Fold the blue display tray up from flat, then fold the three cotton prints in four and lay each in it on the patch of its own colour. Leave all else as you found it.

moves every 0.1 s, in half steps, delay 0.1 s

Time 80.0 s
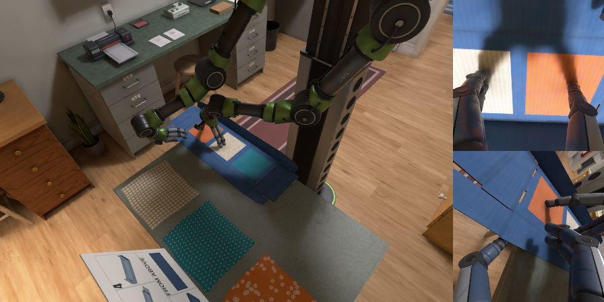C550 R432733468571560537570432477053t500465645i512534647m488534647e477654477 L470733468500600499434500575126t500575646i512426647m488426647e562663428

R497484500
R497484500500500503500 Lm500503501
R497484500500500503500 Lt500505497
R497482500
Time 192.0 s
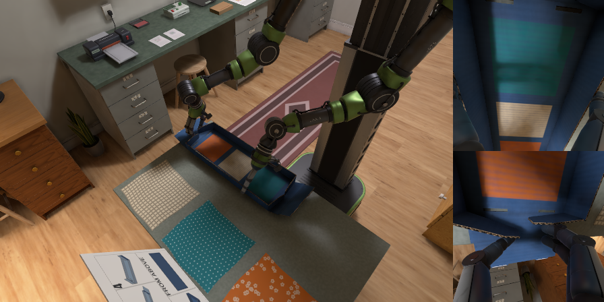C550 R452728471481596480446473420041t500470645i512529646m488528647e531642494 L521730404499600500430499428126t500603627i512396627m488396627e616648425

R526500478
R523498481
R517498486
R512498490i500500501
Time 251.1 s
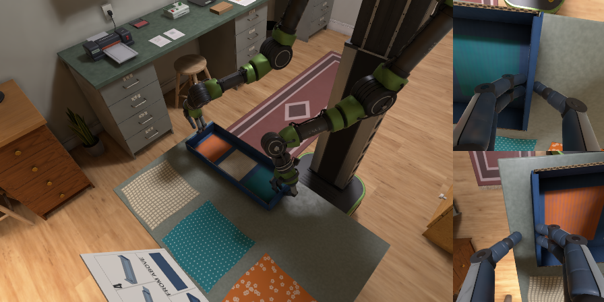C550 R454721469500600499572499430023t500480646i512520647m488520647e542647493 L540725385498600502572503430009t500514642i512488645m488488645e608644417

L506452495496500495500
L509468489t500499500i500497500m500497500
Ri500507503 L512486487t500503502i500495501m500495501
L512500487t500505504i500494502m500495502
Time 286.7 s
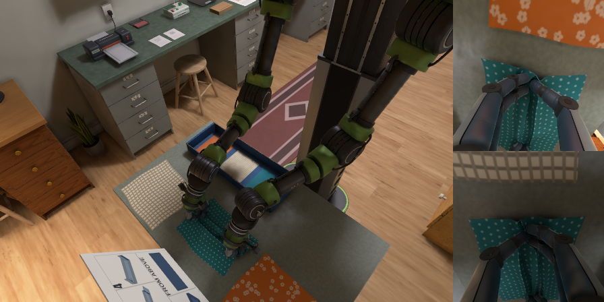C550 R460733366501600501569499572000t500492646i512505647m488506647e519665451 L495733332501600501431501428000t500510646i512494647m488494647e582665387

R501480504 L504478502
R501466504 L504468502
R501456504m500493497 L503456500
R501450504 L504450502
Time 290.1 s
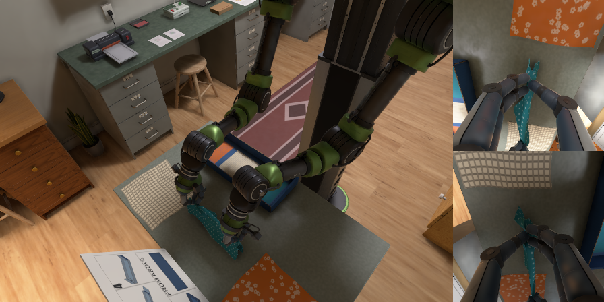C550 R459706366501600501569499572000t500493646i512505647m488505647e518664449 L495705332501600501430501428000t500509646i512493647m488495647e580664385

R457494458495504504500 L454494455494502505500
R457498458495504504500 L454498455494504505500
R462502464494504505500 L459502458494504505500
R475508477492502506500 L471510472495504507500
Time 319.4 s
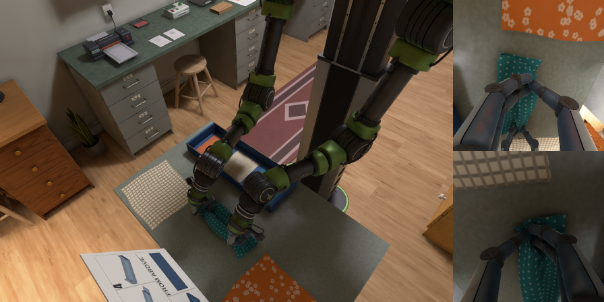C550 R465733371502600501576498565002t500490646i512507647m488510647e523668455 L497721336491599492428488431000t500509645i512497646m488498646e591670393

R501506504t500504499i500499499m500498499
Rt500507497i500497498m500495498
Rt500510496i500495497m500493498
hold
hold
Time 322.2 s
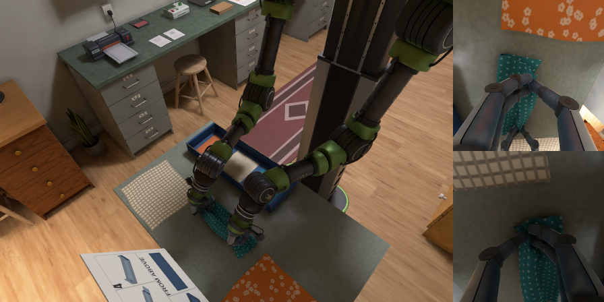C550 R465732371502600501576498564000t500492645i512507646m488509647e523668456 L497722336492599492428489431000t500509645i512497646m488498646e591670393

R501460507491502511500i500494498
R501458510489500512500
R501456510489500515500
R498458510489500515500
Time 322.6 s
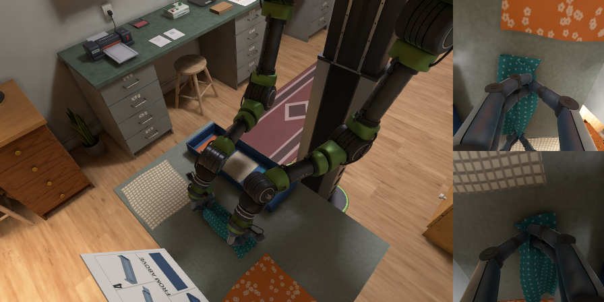C550 R465726372496600496577505564000t500492645i512507646m488509647e526670460 L497721336491599492428488431000t500509645i512497646m488498646e591670393

R498470507
hold
R500492503
Rm500493497
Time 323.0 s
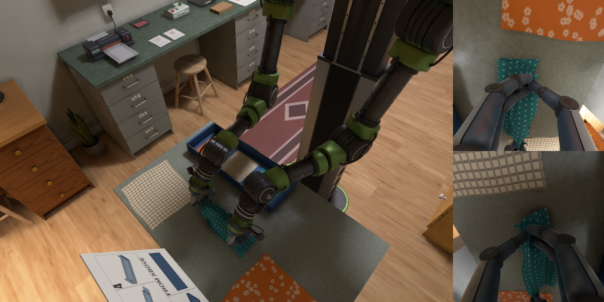C550 R464722373491599493576512564000t500492645i512506646m488510647e528671463 L497721336491599492428489431000t500509645i512497647m488498646e591670393

hold
hold
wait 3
R505476506495500504500 L512478505494496505500
R510454512491500511500 L522456510489494509500
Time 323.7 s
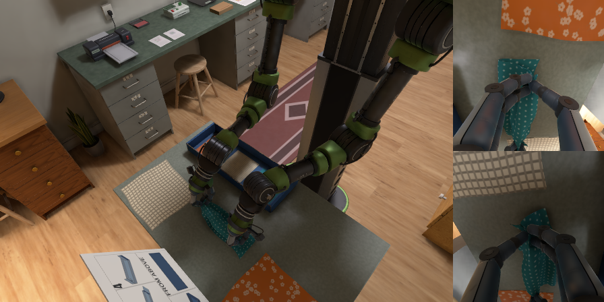C550 R464721373491599492576512563000t500492645i512506646m488510647e528671463 L497721336491599492428488431000t500509645i512497647m488498646e591670393

R513434518489500515500 L530436517485494513500
R517426523489500515500 L535426523485496513500
R516422525489500515500 L535422523485498513500
R519422526488500513500 L531420524486500512500
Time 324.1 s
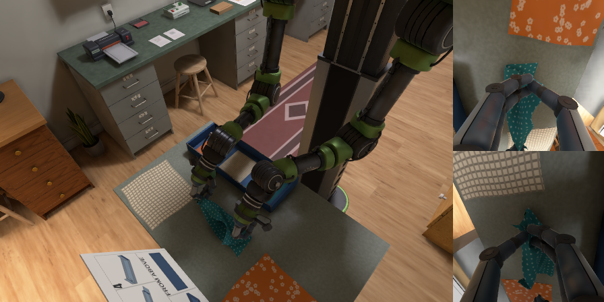C550 R466710376483598486575522562000t500492645i512506646m488509647e532673469 L501710339484597484432477431000t500507644i512498646m488499646e599673398

R522422526489500512500 L527422522488500510500
R522424523491500511500 L524426522489500509500
R517446517494500508500 L519446516m500503498
R511468509
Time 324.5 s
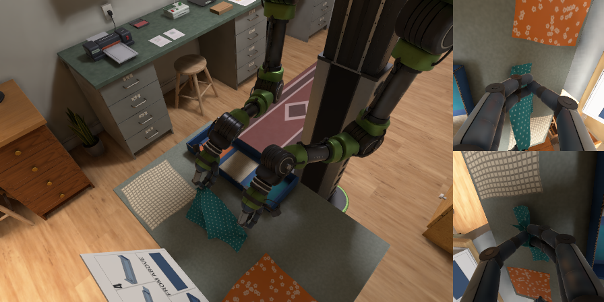C550 R469698380476595480573531561000t500492645i512506646m488509647e535674474 L505698342479595477433469432000t500507644i512498646m488499646e605674401

hold
L501496502t500499500i500500499m500499500
Lm500500501
Lm500501500
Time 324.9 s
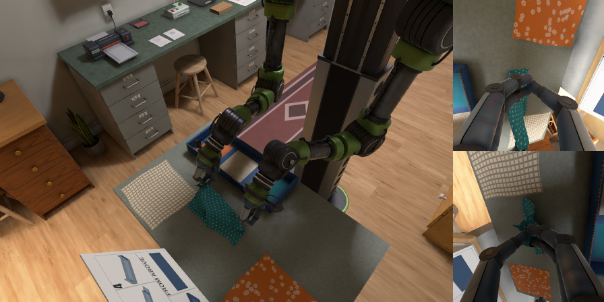C550 R469697380476595480573531561000t500492645i512506646m488509647e535674474 L506697342479595477433469433000t500507645i512498646m488497646e605674401

Li500501500
Lm500501499
R503498503
hold
hold
R503498500
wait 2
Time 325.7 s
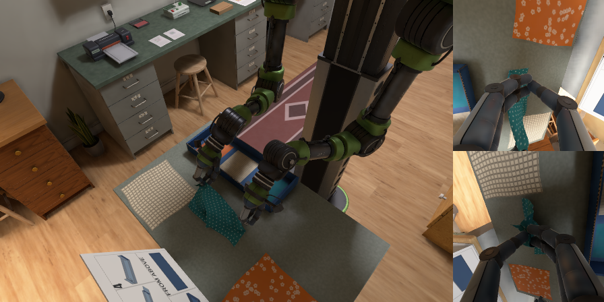C550 R470697380476595480573531561000t500492645i512506646m488509647e536674474 L506697342479595477433469433000t500507645i512497646m488497646e605674401

R501498502
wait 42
R509510513502500499500 L495508504503500497500
R515524527505500496500 L490518503506500495500t500503500i500496500m500496500
R521534537505500493500 L485526504509500492500t500511501i500487501m500487501
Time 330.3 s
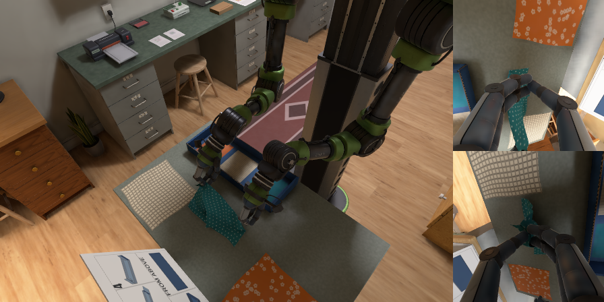C550 R471698381477595481573530561000t500492645i512506646m488509647e536675476 L505699342480596479433471432000t500507645i512497646m488497646e604674401

R523538543506500492500 L483530504509500492500t500516501i500483500m500483501
R523540543506498492500 L481530506511500491500t500514501i500484501m500483501
R523540543506498492500 L481532506511500491500t500508500i500489500
R523540543505498493500 L483530504511500491500
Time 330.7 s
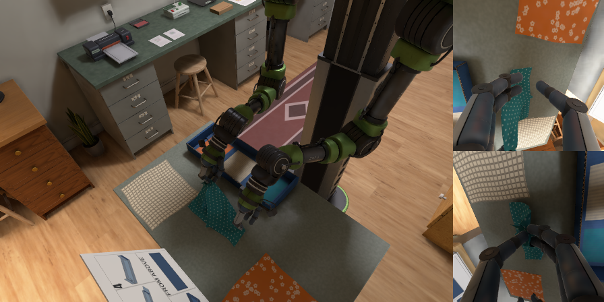C550 R474705388481597484574525562000t500492645i512506646m488509647e539675481 L502704343485598484431478431027t500523646i512479647m488479647e599673399

R523538543505500493500 L483532504511498491500
R523538543506500495500 L483530504511498491500i500499500
R522538542508500494500 L483530504511500491500
R518542537506498492500 L483530504511500491500
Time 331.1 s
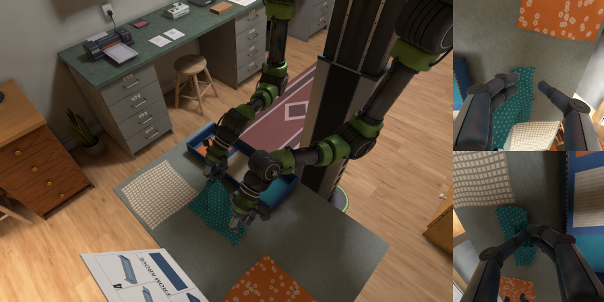C550 R478711394484598487575520563000t500492645i512506646m488509647e542675487 L499709344490599490431486429030t500524646i512477647m488477647e595672397

R512546529508498491500 L483532504511500491500
R502550514508500491500 L483532504511500491500
R493552504509500489500 L483532504511500491500
R486556496509500489500 L483532504511500491500
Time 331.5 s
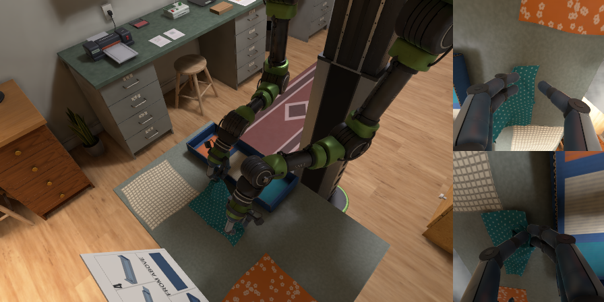C550 R479719398490599491575514564000t500492645i512506646m488509647e543675487 L496714344495600496430494429030t500524646i512477647m488477647e590670394

R484554493509500489500 L483530504509500492500
R488540495
R493520498505500496500 L494510502503500497500
hold
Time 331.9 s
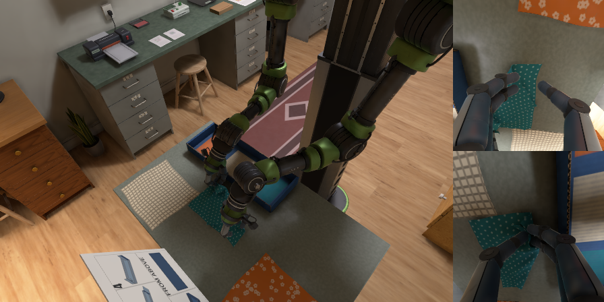C550 R476727397495600496576507565000t500492645i512506646m488509647e540675483 L494718345499600500430499428030t500524646i512477647m488477647e586668393

hold
hold
hold
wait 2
R500500500
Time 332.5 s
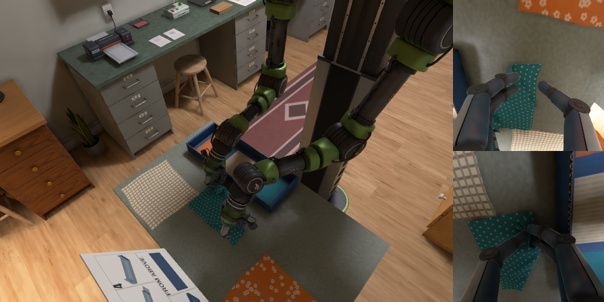C550 R476727397495600496576507565000t500492645i512506646m488509647e540675483 L494718345499600500430499428030t500524646i512477647m488477647e586668393

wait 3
Rm500494497
Rt500502498i500500499m500498498
Rt500492500i500509500m500507499
Rt500485500i500515500m500512500
Rt500484501i500515501m500513501
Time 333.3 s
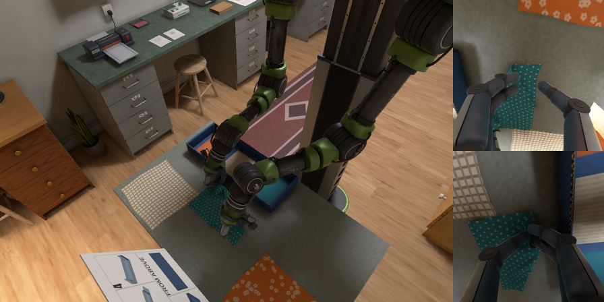C550 R476727397495600496576507565006t500489645i512510646m488512646e540675483 L494718345499600500430499428030t500524646i512477647m488477647e586668393

Rt500490500
Rt500496500m500504500
hold
hold
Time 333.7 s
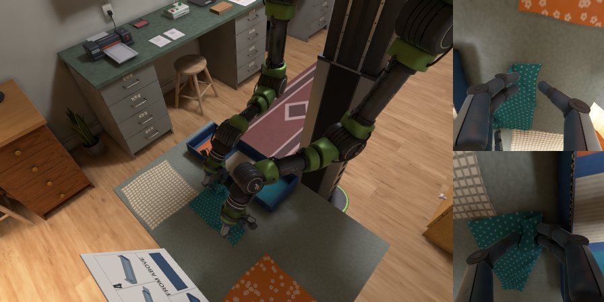C550 R476727397495600496576507565030t500476645i512523647m488523647e540675483 L494718345499600500430499428030t500524646i512477647m488477647e586668393

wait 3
R502494499
R502474499
R497452497500500497500
R494438492
R486438486502498496500
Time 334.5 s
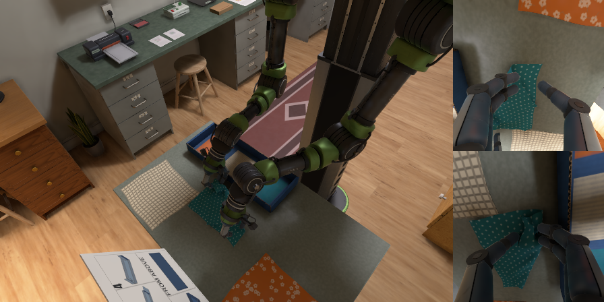C550 R476723396495600496576506565030t500476645i512523647m488523647e539675482 L494718345499600500430499428030t500524646i512477647m488477647e586668393

R472456474505496496500
R459474461506494495500
R447486453506494495500
R444494450503494495500
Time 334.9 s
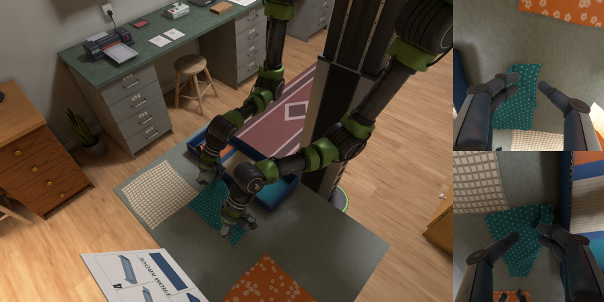C550 R471716392498600498575503567030t500476645i512523647m488523647e533674474 L494718345499600500430499428030t500524646i512477647m488477647e586668393

R444506450503494495500
R450518453503494497500
R451530455503496497500
R455534459502496499500
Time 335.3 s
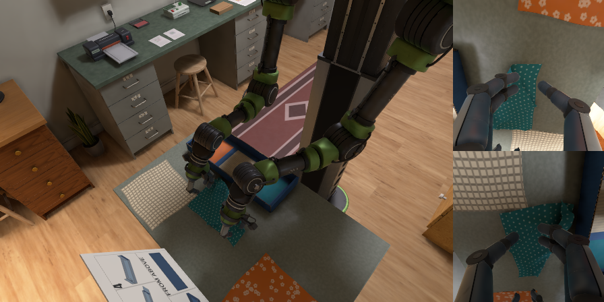C550 R462717384501600500572499569030t500476645i512523647m488523647e525671464 L494718345499600500430499428030t500524646i512477647m488477647e586668393

R467526470
R484514485500498500500
hold
hold
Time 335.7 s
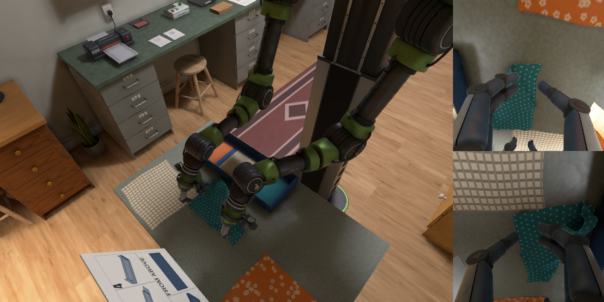C550 R457722379502600501571498570030t500476645i512523647m488523647e522669460 L494719345499600500430499428030t500524646i512477647m488477647e586668393

hold
hold
R500510500500502500500 L501512502t500498499i500502499m500503499
R498520501500504500500 L502524499502498499500t500494499i500504499m500505499
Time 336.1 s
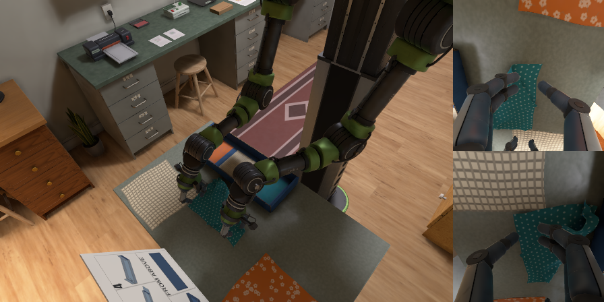C550 R457722379501600501571498570030t500476645i512523647m488523647e522669460 L494718345499600500430499428030t500524646i512477647m488477647e586668393

R497526503500506500500 L503536500t500499500i500501500m500502500
R497528503498506501500 L503540500502496499500t500496499i500503499m500503499
R497530503500506500500 L503540500t500502501i500500501m500499501
R498530501500506500500 L503540500500496497500m500499500
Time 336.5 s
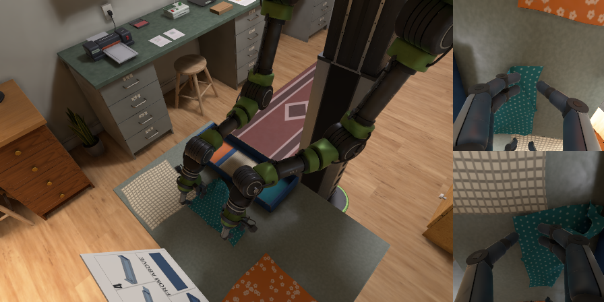C550 R456726380501600501573498568030t500476645i512523647m488523647e521669460 L494724345500600501431501427023t500520645i512480646m488480646e585668392

R500530503500506500500 L500540500
R500528503498506501500 L500538500t500501500
R500522503 L501528502502498499500
hold
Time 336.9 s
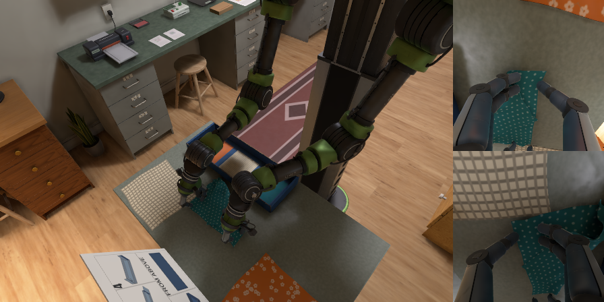C550 R456731380501600501575498566030t500476645i512523647m488523647e521669459 L494731344501600501432502426026t500522646i512479647m488479646e584667392

hold
L503500500
R501498502
hold
hold
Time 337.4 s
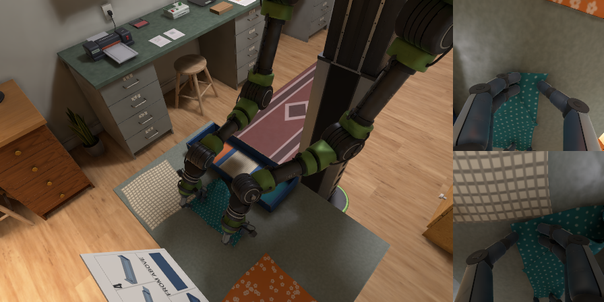C550 R456732380501600501576499565030t500476645i512523647m488523647e521669460 L494732344502600502433502426026t500522645i512479647m488479646e584667392

hold
R503504503503500497500 L503504500498500501500
R504508505505500496500 L502508499
R505512506 L502510499
R505510503 L502508499
R504510502
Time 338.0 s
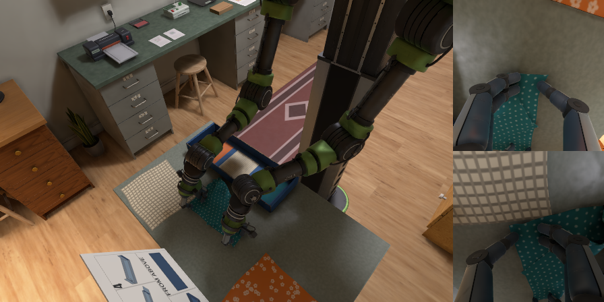C550 R456733380503600502576497565030t500476645i512523647m488523647e521668459 L494733344501600501433501426025t500522645i512479647m488479646e584667392

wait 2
R504508505t500500501
R504506505 L501506502
Lt500501501i500500499
Ri500500499
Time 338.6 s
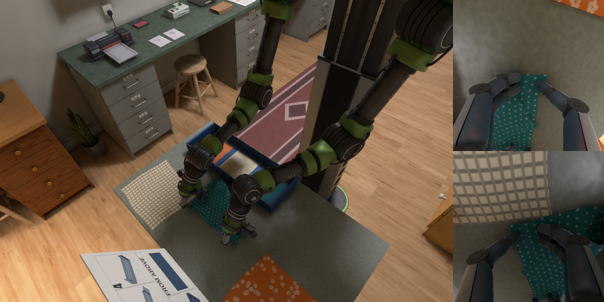C550 R456733380502600502576497565030t500476646i512523646m488523647e521668459 L494733344501600501433501426025t500521645i512479646m488479646e584667392

hold
Lt500502501
L504506502
Ri500500501 Lt500503501i500500501
hold
L504506502500502500500
L504506502498500501500t500503501
Li500499500
Rt500499501 L504506502498500501500t500503501
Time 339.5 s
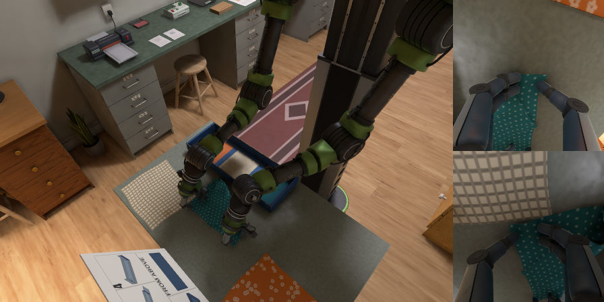C550 R456733380502600502576497565030t500476646i512523647m488523647e521669459 L494733344500600500433500426025t500521645i512480647m488479646e584667392

Lt500503501
Lt500504501
Rt500499500
hold
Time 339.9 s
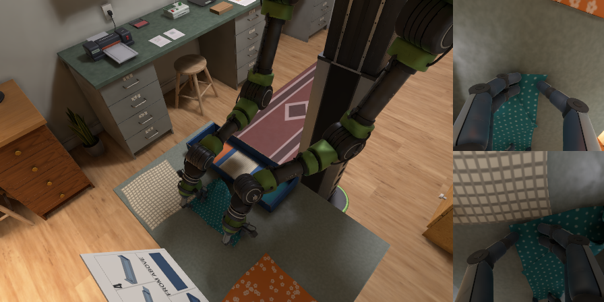C550 R456733380502600502576497565030t500476645i512523647m488523647e521669459 L494733344499600499432499426027t500523646i512480646m488479647e585668392

Li500498501m500499501
R503508503
hold
Lt500502501
Rt500503501i500495500m500496500 Lt500497500i500503500m500504500
Rt500504500i500494500m500495500 Lt500495500i500504500m500505500
Rt500505500m500495500 Lt500494500i500505500m500505500
Rt500505500i500494500m500495500 Lt500495500i500505500m500505500
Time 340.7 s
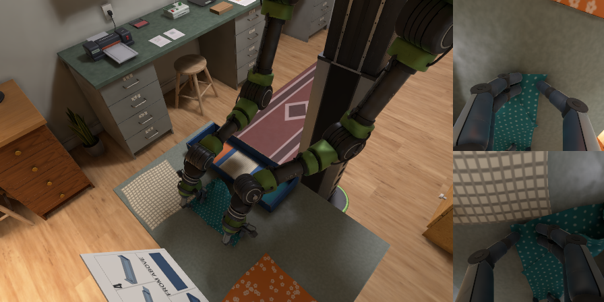C550 R456733380502600502576497565023t500479645i512518647m488519647e521668459 L494733344499600499432499426019t500519646i512483646m488483647e585668392

Rt500505500i500494500m500495500 Lt500495500i500504500m500505500
R505506503t500504500i500494500m500495500 L503506503t500495500i500504500m500505500
Rt500504500i500494500m500495500 Lt500495500i500504500m500505500
Rt500504501i500494500m500495500 Lt500495500i500504500m500505500
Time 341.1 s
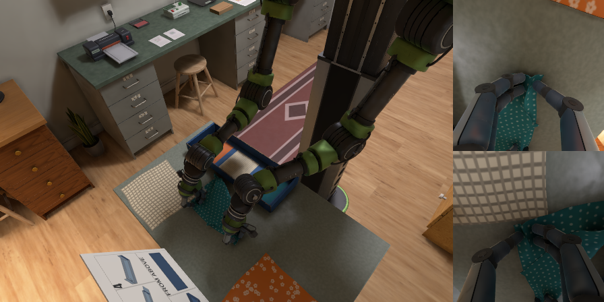C550 R456733380502600502576497565010t500485645i512511647m488513647e521668459 L494733344499600499432499426007t500513645i512488646m488489646e585668392

Rt500504501i500495500m500495500 Lt500495500i500504500m500505500
R503508503t500504500i500495500m500494500 Lt500495500i500504500m500505500
Rt500505500i500494500m500494500 L504506502t500495500i500504500m500505500
Rt500505500i500494500m500494500 Lt500495500i500504500m500505500
